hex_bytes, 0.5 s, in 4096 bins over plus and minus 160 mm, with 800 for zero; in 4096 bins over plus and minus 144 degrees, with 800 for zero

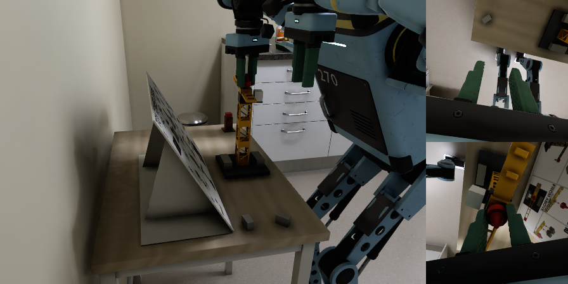R 88 200 854, 0 100 -1, -79 -1 -62, 26. L 178 144 642, 0 100 -1, -21 1 98, 35. Base. Camera 456, 0 40 92, 100 -1 0

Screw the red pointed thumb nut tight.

7FF7FE7F9802800799A0B800800800800800800AEA800800800
